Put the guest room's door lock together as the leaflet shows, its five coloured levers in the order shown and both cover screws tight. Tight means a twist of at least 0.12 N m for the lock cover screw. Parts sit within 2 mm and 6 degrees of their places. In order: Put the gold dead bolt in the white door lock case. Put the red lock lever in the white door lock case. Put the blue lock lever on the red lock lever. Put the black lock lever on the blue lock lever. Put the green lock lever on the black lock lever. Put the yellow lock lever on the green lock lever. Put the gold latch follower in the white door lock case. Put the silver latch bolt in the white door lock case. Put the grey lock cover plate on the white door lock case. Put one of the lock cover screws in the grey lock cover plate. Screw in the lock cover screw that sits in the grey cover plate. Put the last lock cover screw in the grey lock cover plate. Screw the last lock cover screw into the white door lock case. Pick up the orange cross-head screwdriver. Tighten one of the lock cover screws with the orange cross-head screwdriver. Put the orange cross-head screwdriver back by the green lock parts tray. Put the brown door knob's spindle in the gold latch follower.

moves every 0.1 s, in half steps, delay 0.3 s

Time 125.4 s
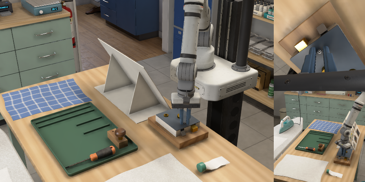C529 R546716583500600500400500496014e558578630

R500500500500384500500
R500500500500384500500
R500500500500382500500
R502500499500382500500
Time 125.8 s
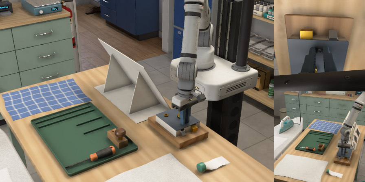C529 R546715583500600501430500428014e558577630

R500500500500384500500
R500500500498384501500
R500498500499382503500
R500498500501382502500
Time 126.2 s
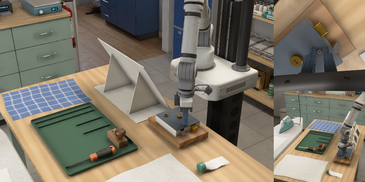C529 R546715583500600500505500400014e558577630

R500500500501384502500
R500500500500384500500
R501500502500382500500
R501500502501382502500
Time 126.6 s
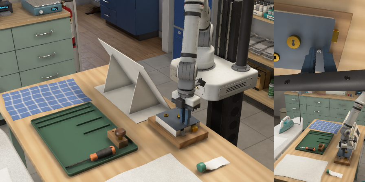C529 R546715583500600500577500436014e558577630

R500500500501384502500
R500500500500384500500
R500500500500384500500
R498500501498382501500
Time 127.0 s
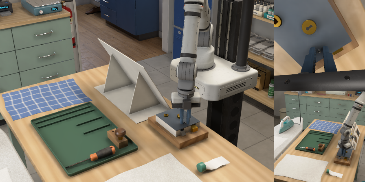C529 R546715583500600500599500513014e558577630

R500502500499382503500
R500504500501390502500
R500502500501428502500
R500500500
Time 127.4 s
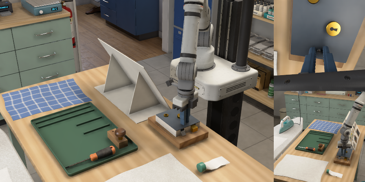C529 R546716583500600500558500581014e558577630

hold
hold
hold
R500500500500500500486
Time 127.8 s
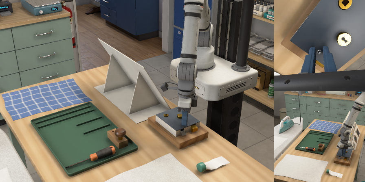C529 R546716583500600500520500598014e558578630

hold
hold
hold
hold
hold
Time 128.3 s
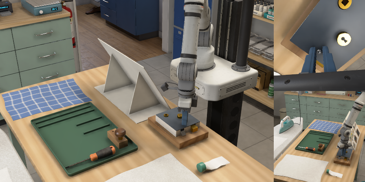C529 R546716583500600500520500598009e558578630

R500500500499524498500
R500500500499568498500
R500500500499602498500
R501500502502616499500
R501500502502618499500
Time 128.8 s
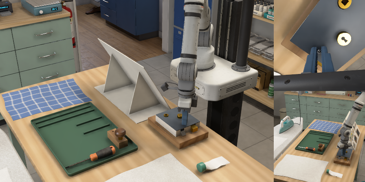C529 R546716583500600500525500597008e558578630

R501500502501618497500
R501500502499616498500
R501500502499616498500
R501500502502616499500
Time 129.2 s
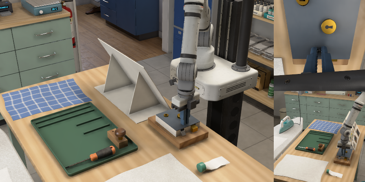C529 R546716583500600500585500553008e558578630

R501500502501618497500
R501500502501618497500
R501500502499618498500
R501500502500618500500
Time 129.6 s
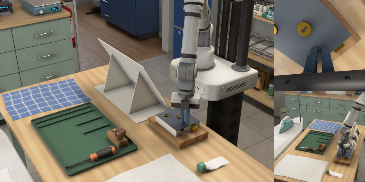C529 R546716583500600500597500474008e558578630

R501500502499618498500
R501500502501616497500
R501500502501616497500
R501500502501618497500
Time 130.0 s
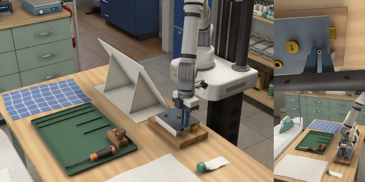C529 R546716583500600500546500411008e558578630

R501500502500618500500
R501498502500616500500
R501498502500616500500
R501498502499618498500
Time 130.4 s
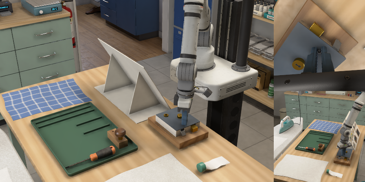C529 R546716583500600500467500406008e558578630

R501498502499618498500
R500498500501592497514
R500498500502548499506
R500498500500514500500
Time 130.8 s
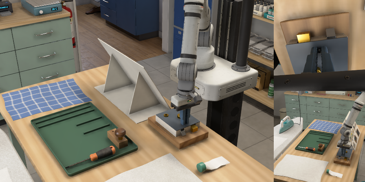C529 R546716583500600500408500460008e558578630

hold
R500500500500476500500
R500498500500432500500
R500496500500398500500
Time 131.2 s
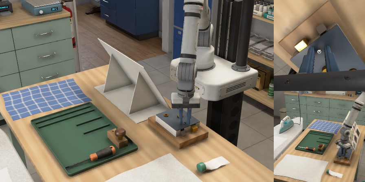C529 R546716583500600500400500501022e558578630

R500496500499384503500
R500498500499382503500
R500500500500382500500
R500500500500384500500
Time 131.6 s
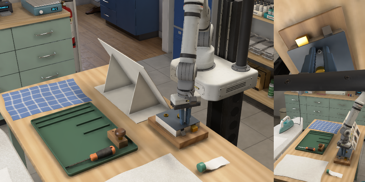C529 R546716583500600500407500462014e558578630

R500500500501384502500
R501500502501382502500
R500500500501382502500
R500500500500384500500
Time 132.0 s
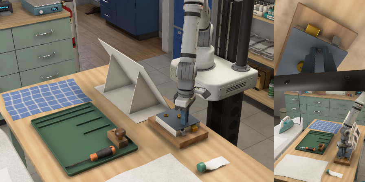C529 R546715583500600500465500406014e558577630

R500500500500384500500
R500498500500384500500
R500498500501382502500
R500500500499382503500
